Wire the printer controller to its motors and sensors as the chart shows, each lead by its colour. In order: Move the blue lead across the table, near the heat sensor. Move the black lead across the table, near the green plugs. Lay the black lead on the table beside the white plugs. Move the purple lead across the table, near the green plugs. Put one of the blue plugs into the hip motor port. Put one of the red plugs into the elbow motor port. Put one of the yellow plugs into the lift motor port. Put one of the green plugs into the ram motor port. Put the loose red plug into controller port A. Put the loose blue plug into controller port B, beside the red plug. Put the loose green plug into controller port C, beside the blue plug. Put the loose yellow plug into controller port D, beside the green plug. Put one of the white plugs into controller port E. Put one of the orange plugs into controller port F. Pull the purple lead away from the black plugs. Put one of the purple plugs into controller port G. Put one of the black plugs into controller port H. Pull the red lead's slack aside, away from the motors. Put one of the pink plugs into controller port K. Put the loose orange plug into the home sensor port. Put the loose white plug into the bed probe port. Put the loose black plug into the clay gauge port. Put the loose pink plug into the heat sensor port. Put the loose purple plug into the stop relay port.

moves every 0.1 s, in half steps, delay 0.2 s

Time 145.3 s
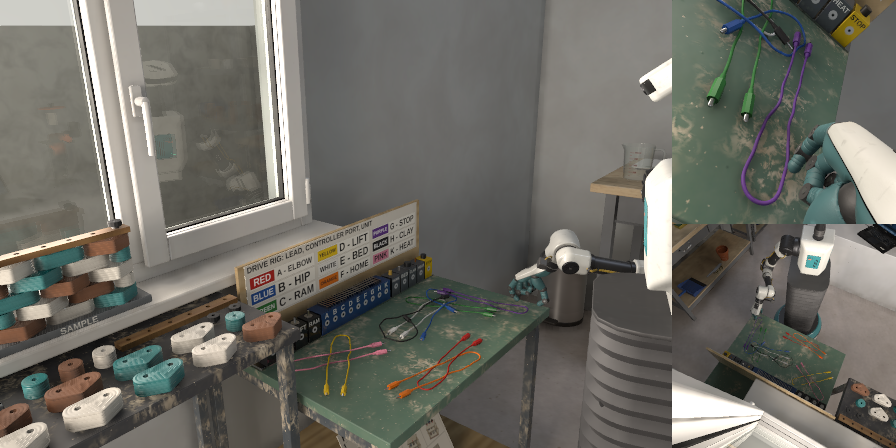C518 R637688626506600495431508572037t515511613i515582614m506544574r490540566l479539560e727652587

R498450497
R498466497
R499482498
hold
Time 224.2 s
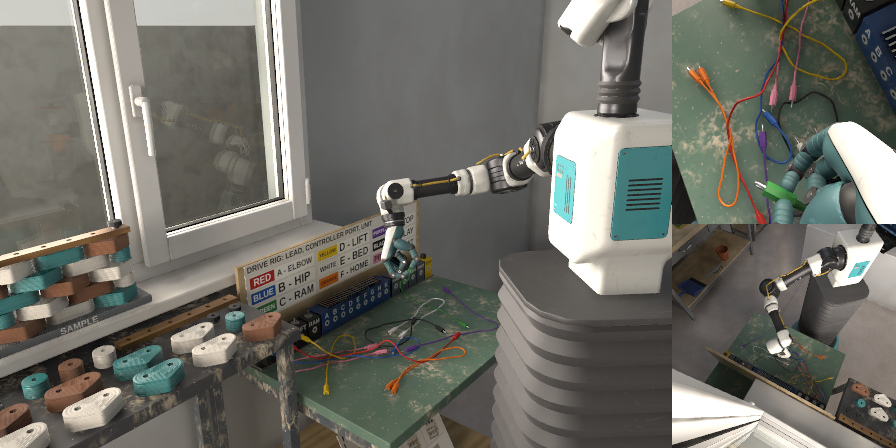C518 R542649593562563452430571502000t517536606i519556608m507544563r490542556l478541551e609589604

R446516472516564494500
R447522471514564498500
R449528472512566501500
R452532471510566502500
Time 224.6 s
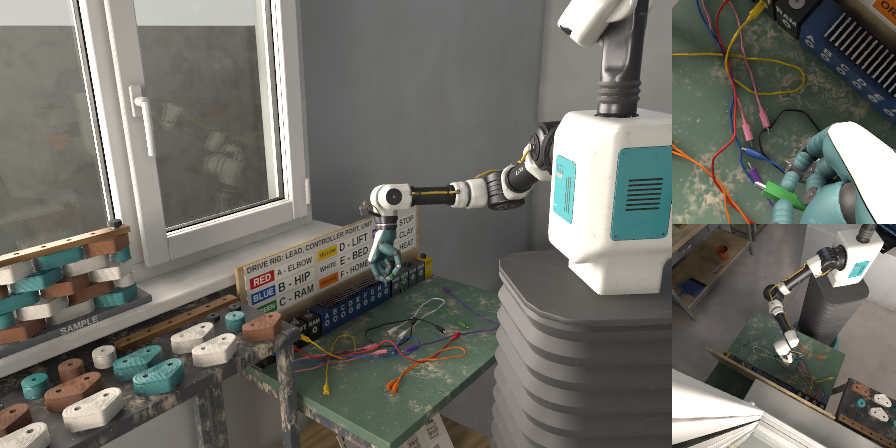C518 R530652587541567438442572539000t517536606i519556608m507544563r490542556l478541551e606600598

R453536472508566503500
R456536472505566503500
R458536473504566505500
R458536476501566506500
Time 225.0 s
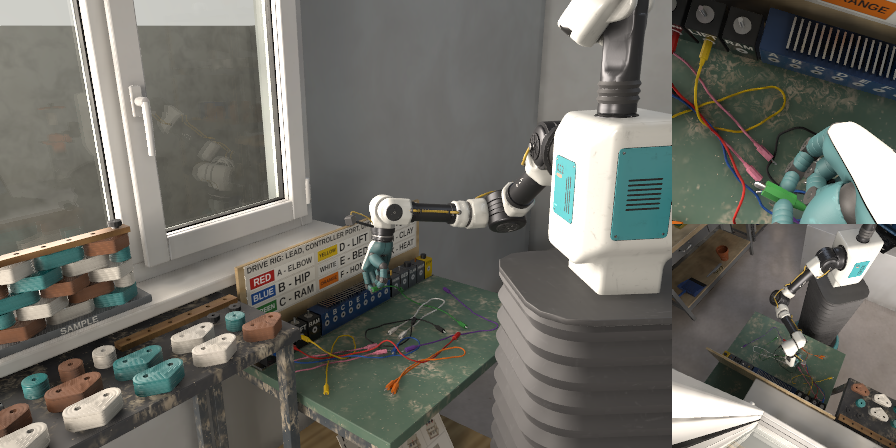C518 R519659582509571430465568565000t517536606i519556608m507544563r490542556l478541551e605612588

R460536477498566506500
R463538479495568504500
R466538479494568505500
R468538480492566504500
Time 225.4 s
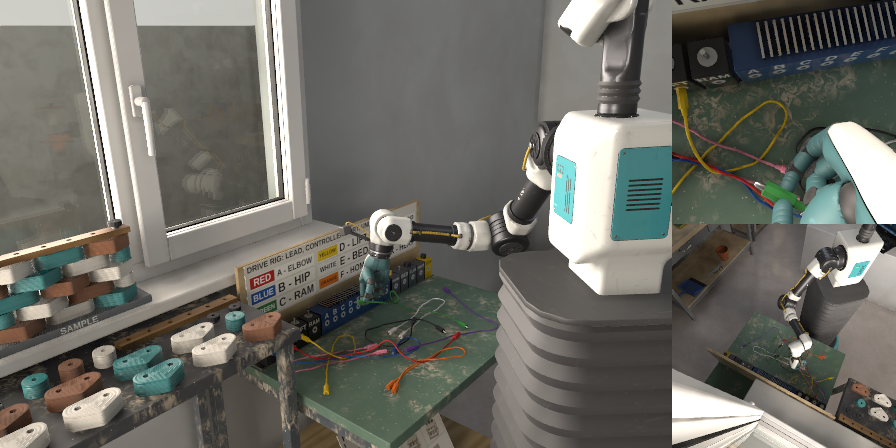C518 R510666578476571434495567574000t517536606i519556608m507544563r490542556l478541551e604622576

R469540478492566504500
R469540478491562503500
R469540478491558503500
R470536484491550503500
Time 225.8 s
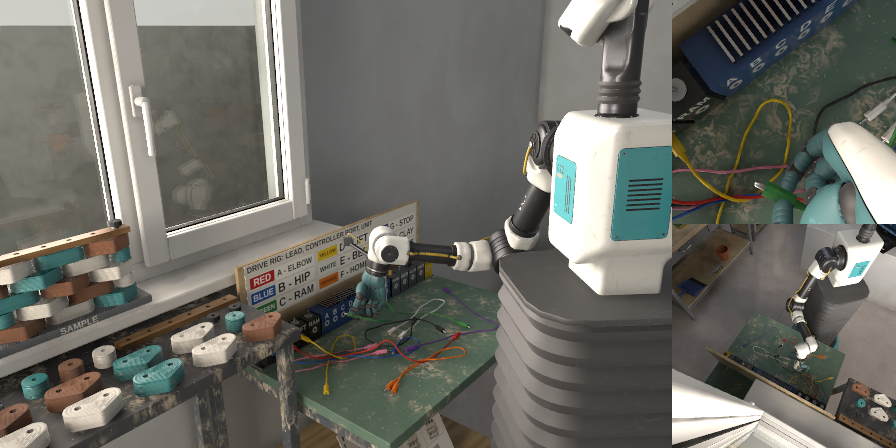C518 R502675575446566448525572565000t517536606i519556608m507544563r490542556l478541551e600629562

R474530489492540501500
R478522497494526501500
R483512503497514500500
R491504503
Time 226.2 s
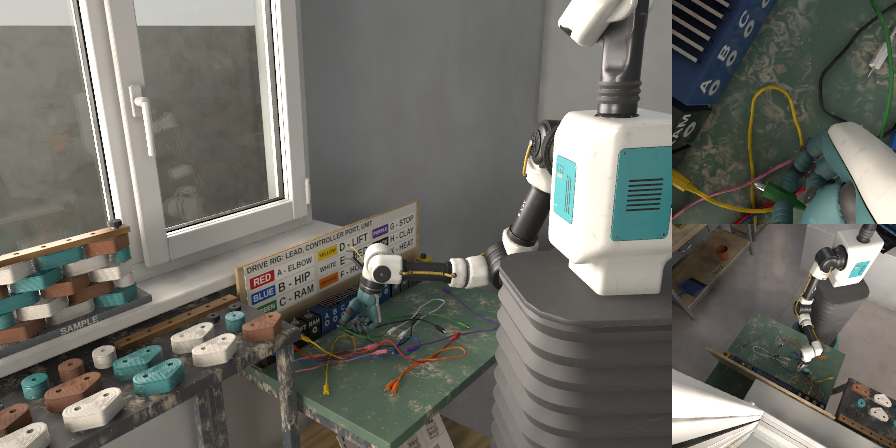C518 R495682573431563463543576549000t517536606i519556608m507544563r490542556l478541551e595631554

hold
hold
hold
R501498498
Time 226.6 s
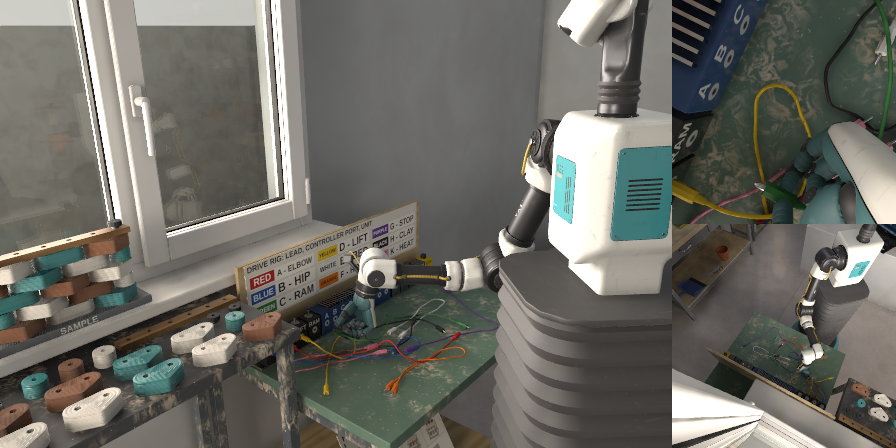C518 R493683573430562465544576547000t517536606i519556608m507544563r490542556l478541551e594631554

R500498500
R491498509498500499500
R483498517497498498500
R472502527498496496500
R465508532496494495500
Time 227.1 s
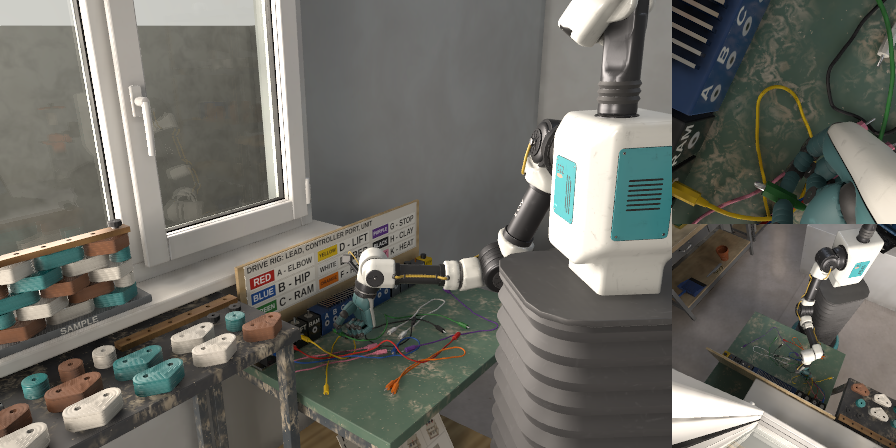C518 R492684575430562464545577546000t517536606i519556608m507544563r490542556l478541551e591630555

R464514534496494495500
R468518532497496498500
R476520524498498499500
R481516516
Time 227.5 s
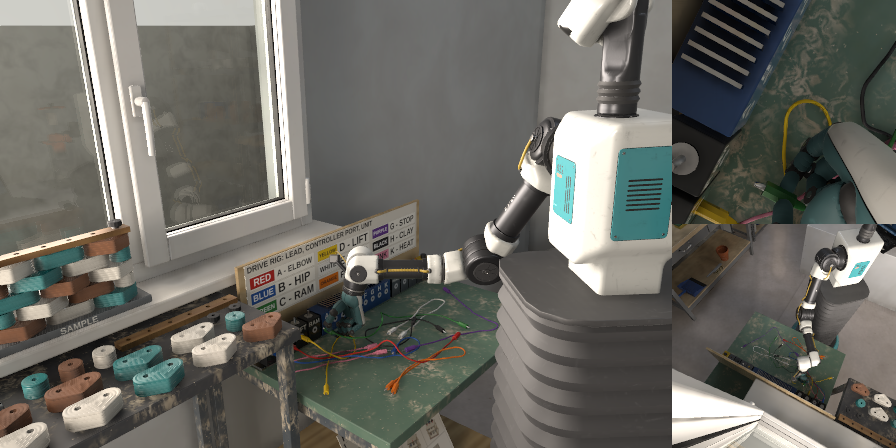C518 R485687581434563460545577546000t517536606i519556608m507544563r490542556l478541551e580625557

R488508511
R490502508
R490498510
R490496510
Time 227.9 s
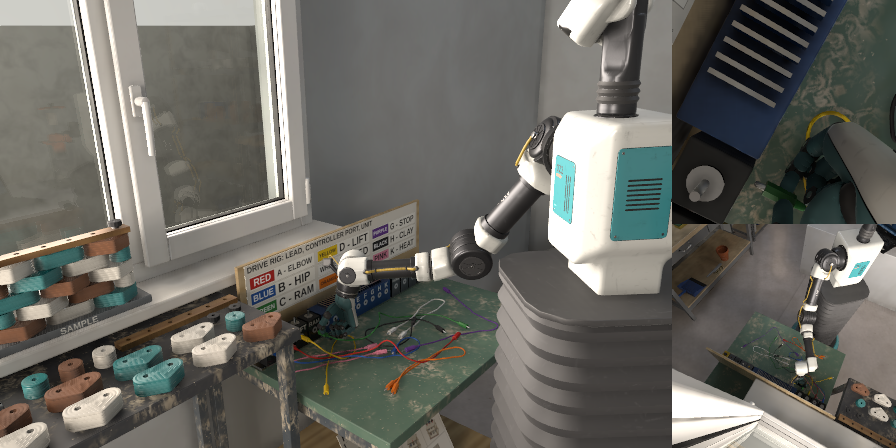C518 R482690584434563459545577546000t517536606i519556608m507544563r490542556l478541551e574622557

hold
R499496502
hold
hold
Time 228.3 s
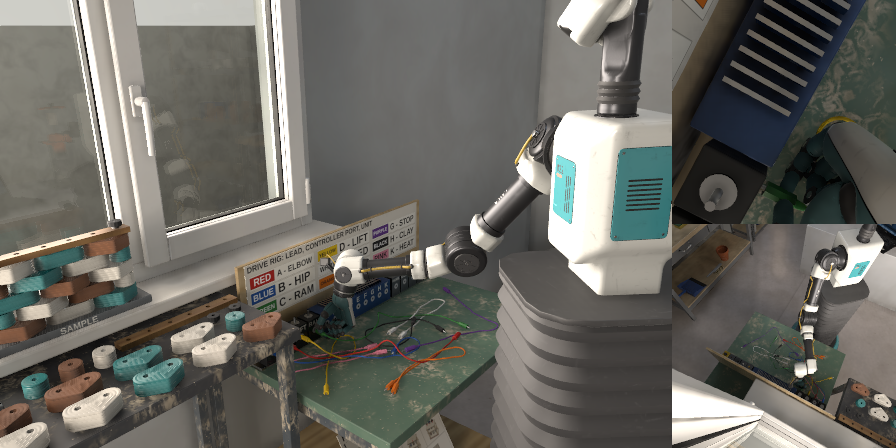C518 R481690586434563460545577546000t517536606i519556608m507544563r490542556l478541551e572621558

hold
R493494503496504495500
R488492506492510490500
R484490509492512487500
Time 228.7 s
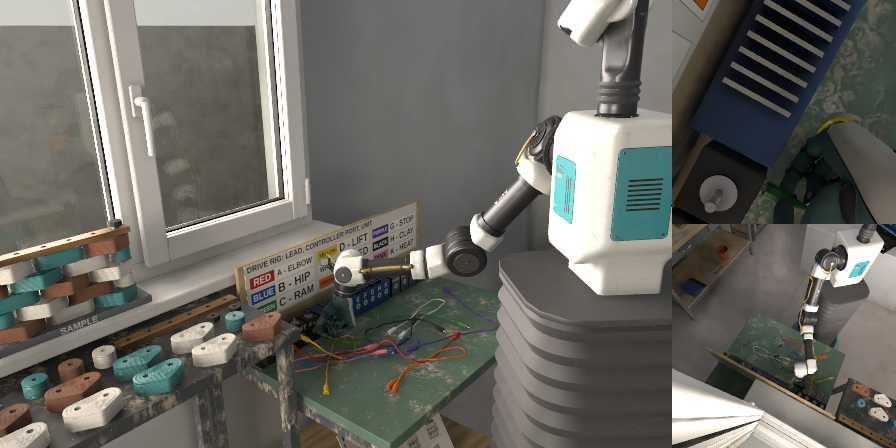C518 R480690586434564460546576545000t516536606i519556608m507544563r490542556l478541551e571620558

R485492511492512490500
R484490513494510491500
R482490515496508495500
R482488512500504497500
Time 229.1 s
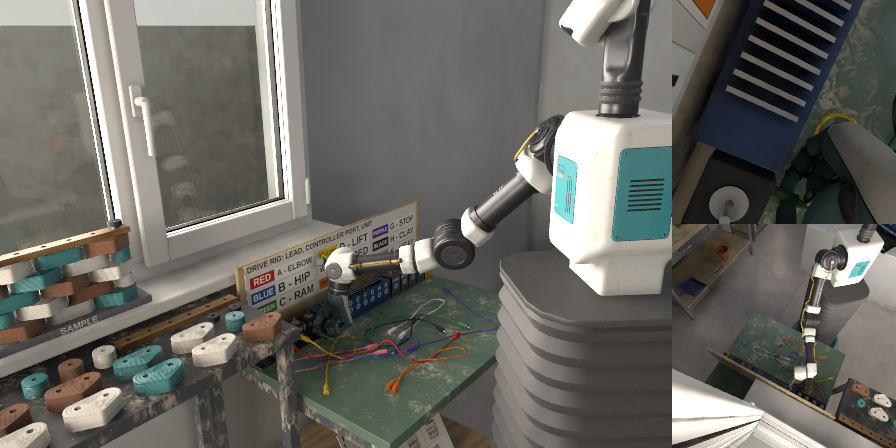C518 R479690587436566461556575536000t513536605i519556608m507544563r490542556l478541551e563614557

hold
R490490508505496506500
R498490503509490511500
R502492501510486514500
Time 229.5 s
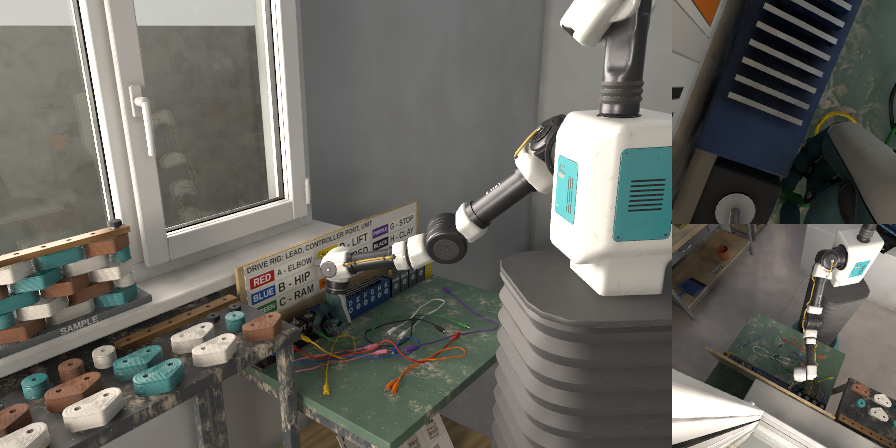C518 R479690587437567461557574535000t512537605i519556608m507544563r490542556l478541551e561613557

R503492500509486511500
R501492498506492509500
R500492497504496505500
R498492499
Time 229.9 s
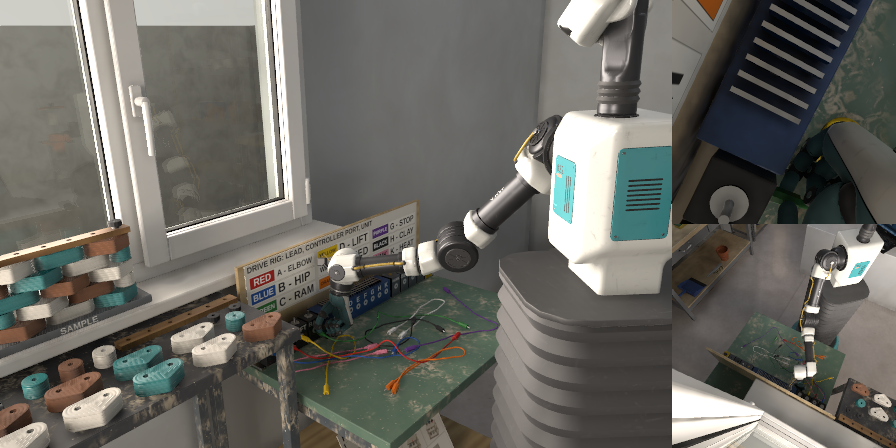C518 R479690587435565460549576543000t514536605i519556608m507544563r490542556l478541551e568618558

hold
hold
Rt503512494i502487493r500501500
R500492497t499500500i500499500r500500499
Rt500498500i499502500r500499500
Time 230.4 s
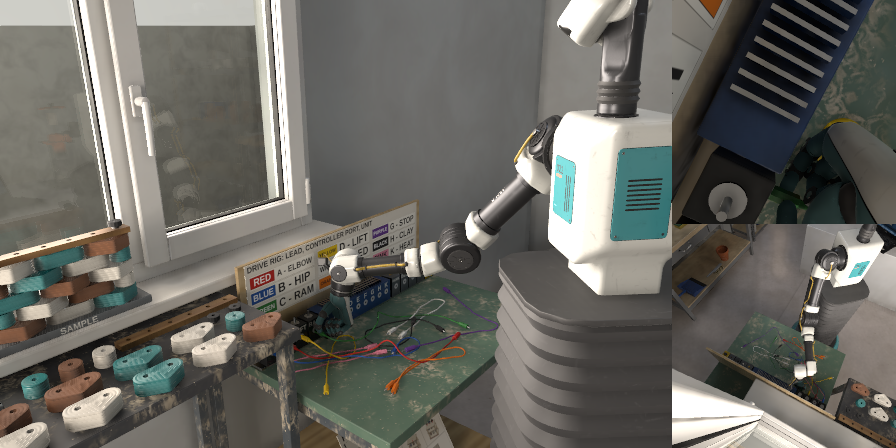C518 R479690587435564460548576544000t514536605i519556608m507544563r490542556l478541551e569618558

R501494496t500496500i498503499r500499500
R503496495t501491500i499508498m500499503r500499502l500499501
Rt502491501i499508498m500500506r500501504l500498505
R505496496t503497501i499506499m500500506r500499505l500499504
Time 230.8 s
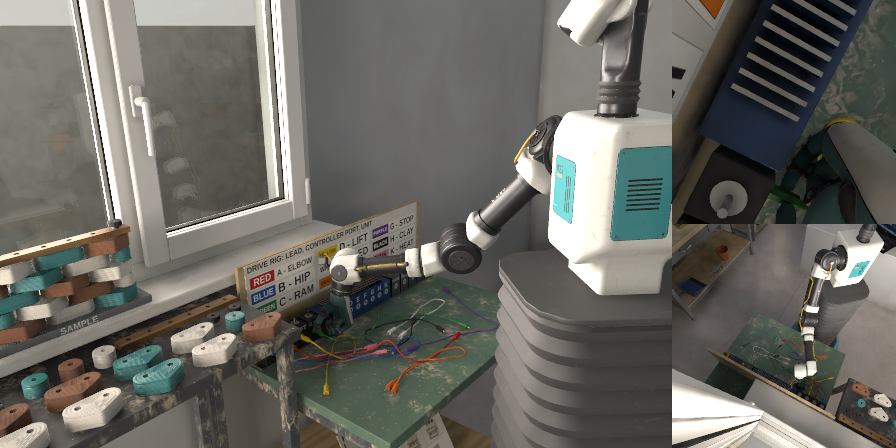C518 R479690587434564460548576544006t514531606i518561608m507544564r490541556l478541551e569619558

Ri499501500m500500506
Rm500500505r500499506l501500502
Rm500500504
Ri500499500
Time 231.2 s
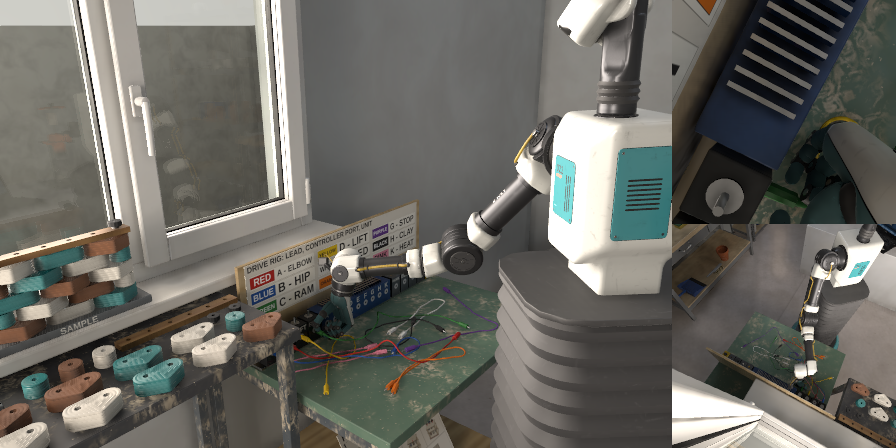C518 R480690586434564460548576544012t517528607i517566608m507544572r490540562l478540555e570619558

Rl500500502
Rr500500501
R504496498l500500502
hold
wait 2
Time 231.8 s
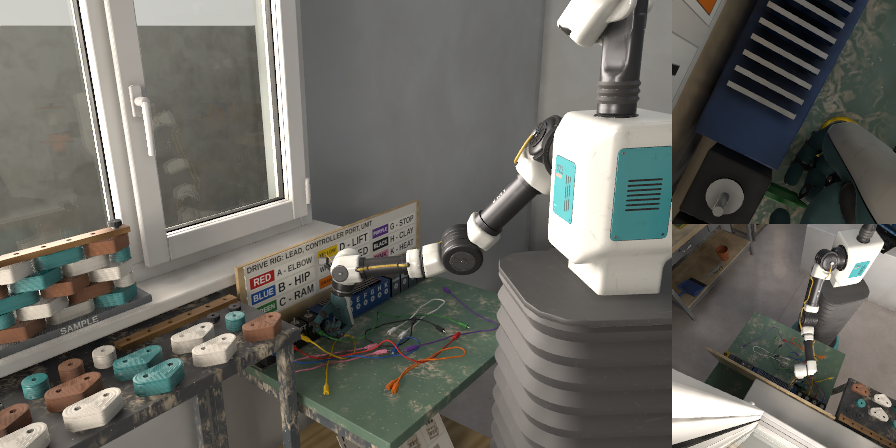C518 R480690586434564460548576544011t517529607i517566608m507544574r490540566l478540558e570620558

Rl501499501
R503498500502502504500
R504498498507502507500
R505498496510504510500
R506498495510504510500
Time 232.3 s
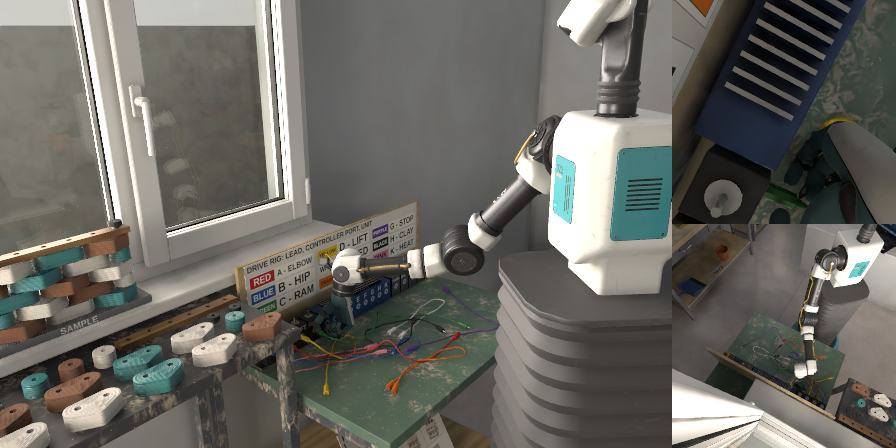C518 R480690587433563462546576545011t517529607i517566608m507544574r490540566l479539560e572621557

R505498496509504511500
R504498498508504510500
R504498498505502506500
hold
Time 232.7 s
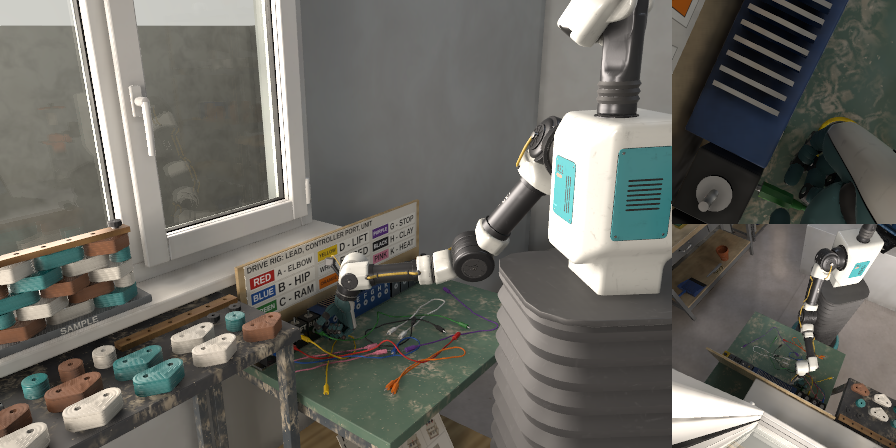C518 R481690586428561468542576549011t517529607i517566608m507544574r490540566l479539560e577624556

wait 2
Rt500503500i500497500
R501496498t501505500i501495500
hold
Ri500495500
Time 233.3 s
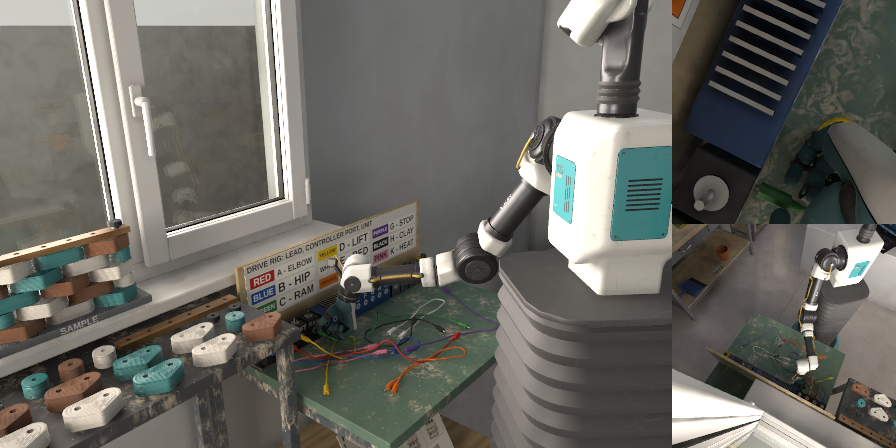C518 R481691586427561468542576549009t517530607i518564608m507544574r490540566l479539560e578625556

Rt500497500i500495500
Ri500495500
Ri501495500
Rt501507497i501494497r500500499l500500499
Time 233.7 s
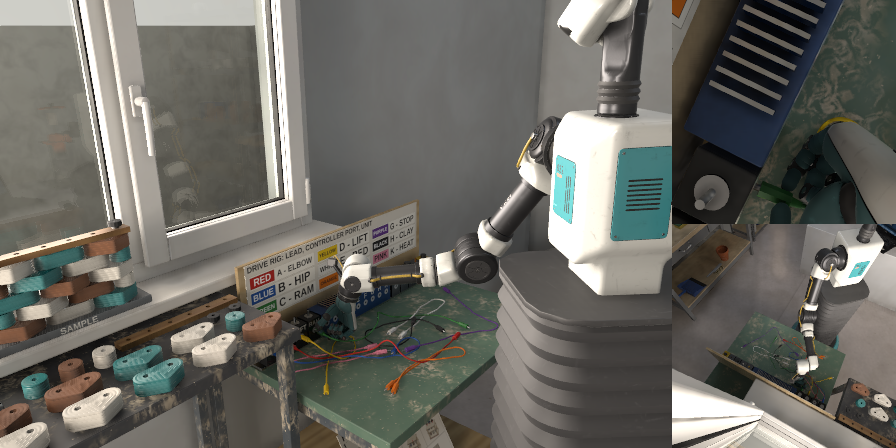C518 R481690586427561468542576549005t517531607i518558608m507544574r490540566l479539560e578625556

Rt502517492i503487491m500500497r500500497l500500498
Rt503525486i505481485l501500497
Rt503524486i505480485m500500497r500500497
R500496500m500500497r500500497l501501497
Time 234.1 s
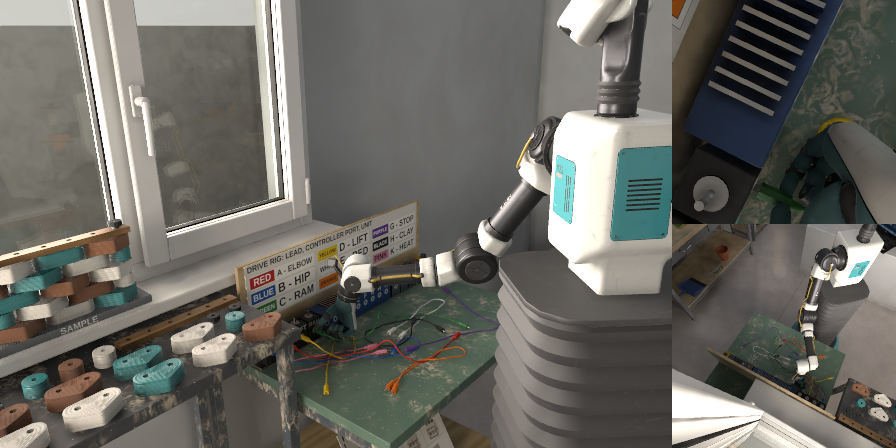C518 R481690586427561468542576549001t518533606i519555607m507544572r490540564l479539558e578625556

Ri505479484m500500497r500500497
Rt503523485i505478484m500500497r500500497l500500498
Rm500500497r500500497l500500498
hold
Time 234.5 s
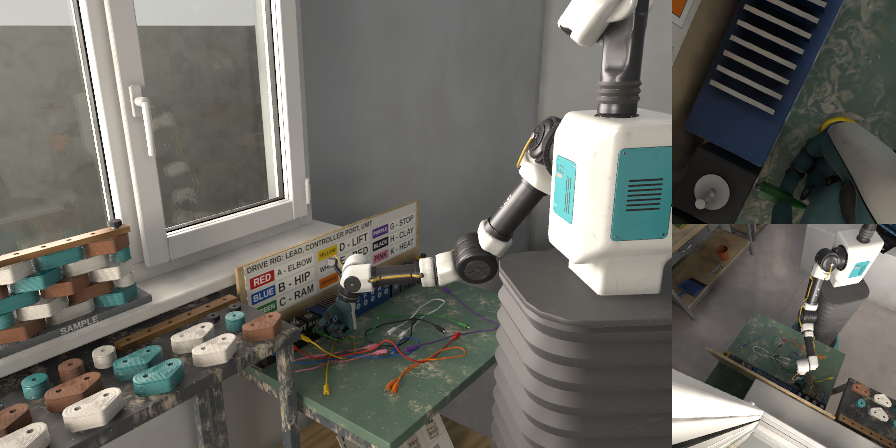C518 R481690586427561468542576549000t518535606i519556608m507544568r490540561l479540555e578624556

Rt503524484i505477483m500500497r500501498l500501498
hold
R500496500497502498500
R496492502490504490500m500501498r499501499l500501499
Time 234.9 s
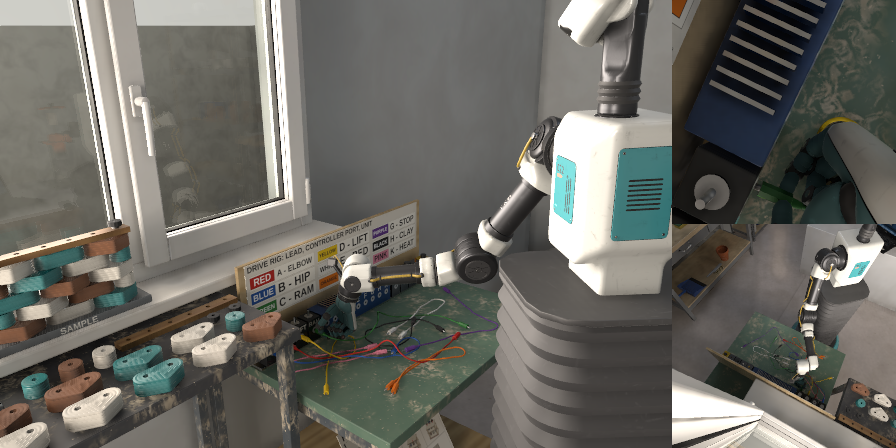C518 R481690586427561468542576549000t517535606i519556608m507544565r490540558l479540553e578624556

R492490504484508484500
R487488505484510484500
R485490507489512488500t505523484r500501499l500501499
R484488509495508494500
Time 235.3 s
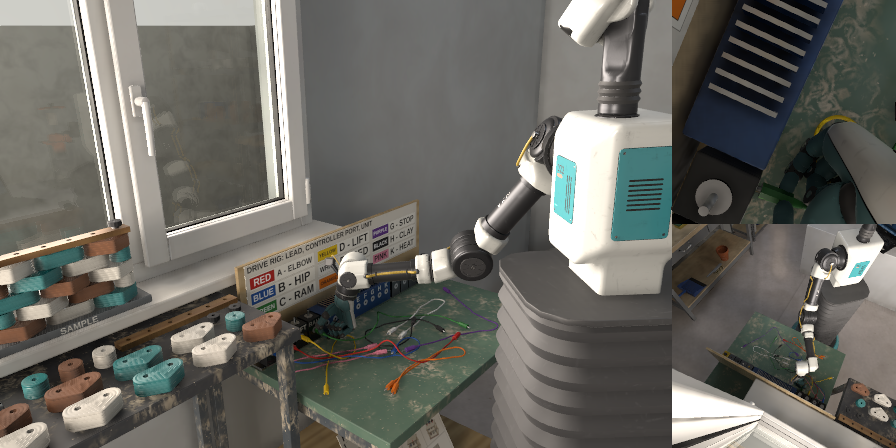C518 R480690586430563466549576542000t516535606i519556609m507545563r490541557l478541552e572621557

R486486510498506496500
R489488512498504499500r500502499
R489490512498502499500
R491494509
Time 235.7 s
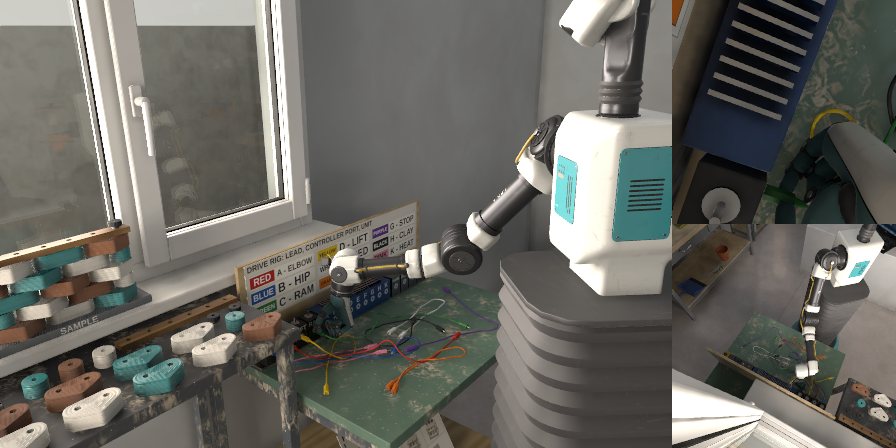C518 R479690587432565468555575536000t515536606i519556608m507545563r490542556l478542551e568618557

R490494508500500500500
R488494506
hold
R488492506
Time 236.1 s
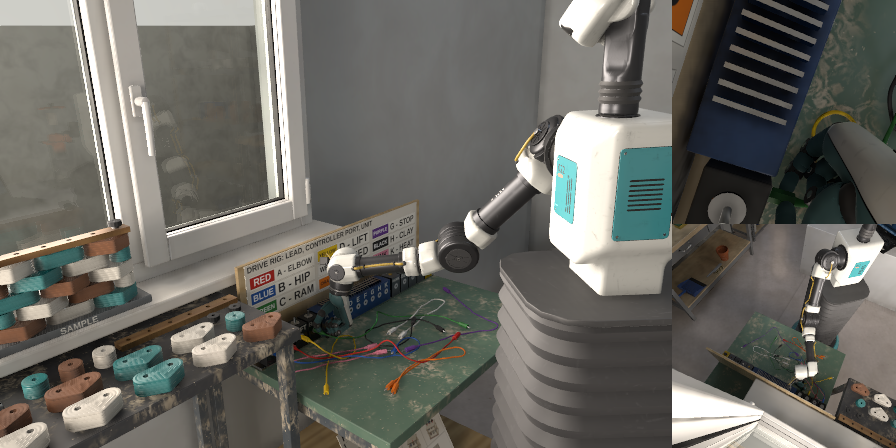C518 R479690587432566467556575534000t514536606i519556609m507545563r490543556l478542551e566617557

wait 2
R494494505505496506500
R499494502510490510500
R503496500512486511500
R505496496510488510500t507523484
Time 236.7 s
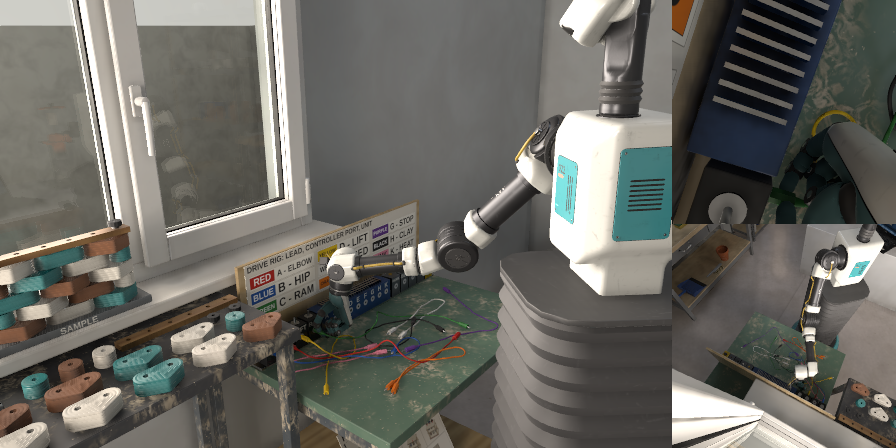C518 R479690587431565467554576536000t514536606i519556608m507545563r490543556l478542551e569619557

R505496496507492507500
hold
hold
Rt504519489i504482488
